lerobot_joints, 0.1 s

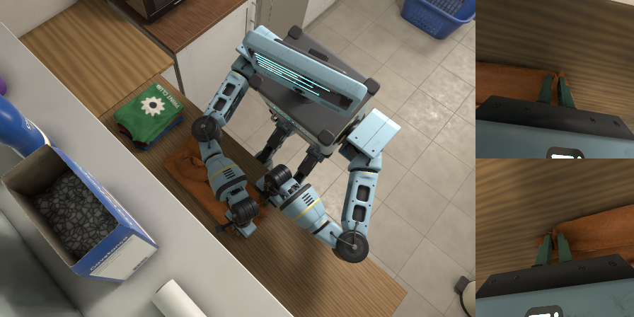R joints 105 -7 -85 68 70 -89 -101, 523 111 919, 17 1 -99, -7 -100 -2, 13. L joints 101 35 -85 133 70 -96 92, 367 111 917, 18 0 -98, 7 100 1, 12. Torso joints 429. Base. Camera 697 253 2134, -29 -26 -92, -69 72 2
{"right_j1.pos": 105.5, "right_j2.pos": -7.5, "right_j3.pos": -85.1, "right_j4.pos": 68.0, "right_j5.pos": 70.3, "right_j6.pos": -89.4, "right_j7.pos": -101.3, "right_grip.pos": 12, "left_j1.pos": 101.2, "left_j2.pos": 35.3, "left_j3.pos": -85.5, "left_j4.pos": 133.1, "left_j5.pos": 70.1, "left_j6.pos": -95.9, "left_j7.pos": 92.2, "left_grip.pos": 11, "t1.pos": 429.1, "forward.pos": 0.0, "left.pos": 0.0, "turn_left.pos": 0.0}

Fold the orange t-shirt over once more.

{"right_j1.pos": 105.2, "right_j2.pos": -6.9, "right_j3.pos": -85.2, "right_j4.pos": 68.6, "right_j5.pos": 70.2, "right_j6.pos": -89.3, "right_j7.pos": -101.2, "right_grip.pos": 6, "left_j1.pos": 101.0, "left_j2.pos": 34.6, "left_j3.pos": -85.7, "left_j4.pos": 132.7, "left_j5.pos": 69.8, "left_j6.pos": -95.9, "left_j7.pos": 92.4, "left_grip.pos": 7, "t1.pos": 428.8, "forward.pos": 0.0, "left.pos": 0.0, "turn_left.pos": 0.0}
